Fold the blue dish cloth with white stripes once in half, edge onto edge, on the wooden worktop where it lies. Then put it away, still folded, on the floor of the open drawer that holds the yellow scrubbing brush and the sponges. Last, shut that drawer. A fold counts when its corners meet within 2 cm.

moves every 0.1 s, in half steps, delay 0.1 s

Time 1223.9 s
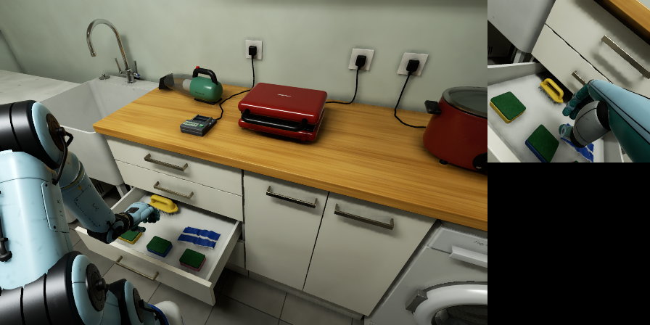C539 R391704409505598521518479596019t518538648i525574649m505577649r485576644l467579630e407553333

R379502464518518496500
R376504461520516495500
R370504459522514494500t500499500e383538491
R366506459522514494500e381544483
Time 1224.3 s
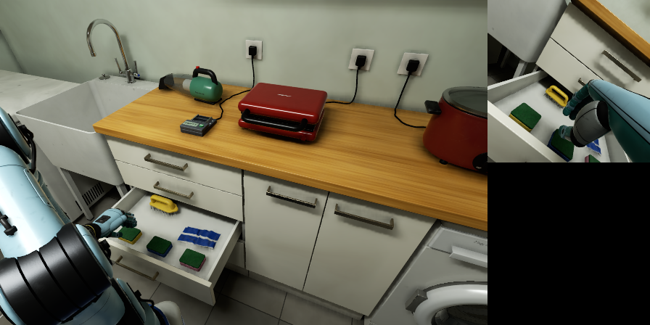C539 R370704403510594531528467590021t518536648i525575649m505576649r485576644l467579630e388557334

R366508459521514492500
R369516456523514492500
R374530453524512491500
R400558457526508490500
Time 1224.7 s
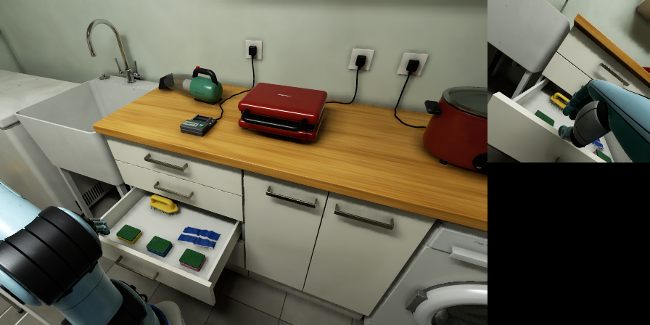C539 R348705396518589543533454582022t518536648i525575649m505576649r485576644l467579630e366567330

R436590464524504491500
R472610478519502493500
R492614493
R505598515
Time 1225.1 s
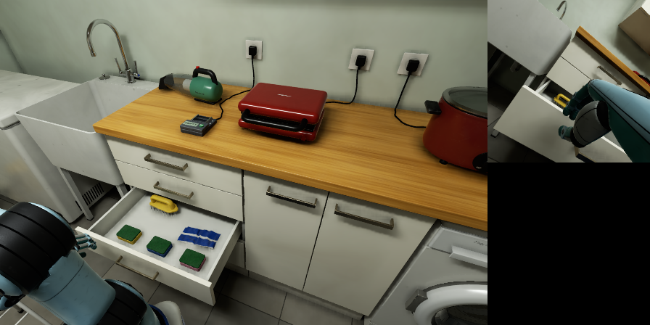C539 R340721392523582553533442575022t518536648i525575649m505576649r485576644l467579630e347587329

R517576536
R526550554
R530526568
R535510579
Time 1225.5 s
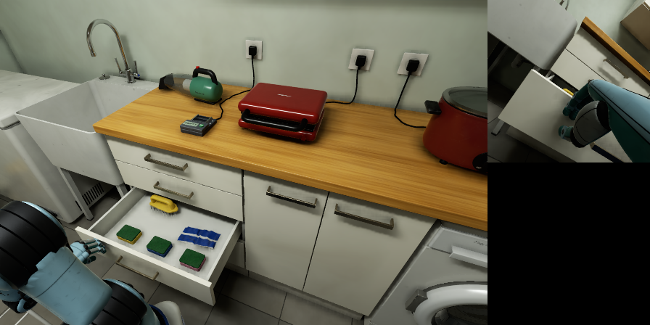C539 R343732399523582553532442575019t518536648i525575649m505570647r485576644l467579630e345596336

R542502593m500507502
R547502604m500508503
R549500608m500509503
R549500609m499510503
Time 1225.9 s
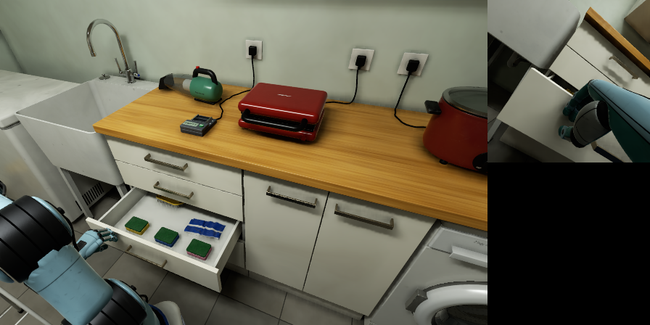C539 R350732415523582553532442575020t518536648i525575649m505571648r485576644l467579630e351597349

R549500609m499510502
R549500609m499510502
R549498609m499510503
R549498609m499509503
